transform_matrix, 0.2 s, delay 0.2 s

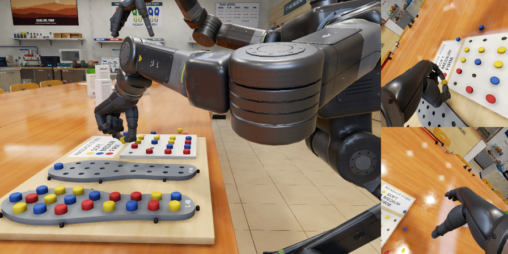R 582 -118 323, 0 0 -100, 100 0 0, 96, tips 15 -12 123, 21 106 124, 4 106 125, -13 107 122, -28 104 102. L 543 157 47, 0 0 -100, -78 63 0, 4, tips 18 -33 106, 18 -60 108, 7 -44 65, -10 -41 57, -21 -40 52. Camera 346 770 230, 6 -97 -22, -100 -6 1
right matrix: 0.000 1.000 -0.002 0.582 1.000 0.000 -0.001 -0.118 -0.001 -0.002 -1.000 0.323; gripper: 0.096; thumb: 0.015 -0.012 0.123; index: 0.021 0.106 0.124; middle: 0.004 0.106 0.125; ring: -0.013 0.107 0.122; little: -0.028 0.104 0.102
left matrix: -0.630 -0.776 -0.001 0.543 -0.776 0.630 0.005 0.157 -0.003 0.004 -1.000 0.047; gripper: 0.004; thumb: 0.018 -0.033 0.106; index: 0.018 -0.060 0.108; middle: 0.007 -0.044 0.065; ring: -0.010 -0.041 0.057; little: -0.021 -0.040 0.052

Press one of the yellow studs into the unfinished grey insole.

right matrix: 0.000 1.000 -0.001 0.582 1.000 0.000 -0.001 -0.118 -0.001 -0.001 -1.000 0.323
left matrix: -0.630 -0.776 -0.001 0.598 -0.776 0.630 0.004 0.207 -0.002 0.003 -1.000 0.050; gripper: 0.000; thumb: 0.019 -0.040 0.103; index: 0.019 -0.052 0.104; middle: 0.007 -0.045 0.063; ring: -0.011 -0.042 0.057; little: -0.021 -0.041 0.052
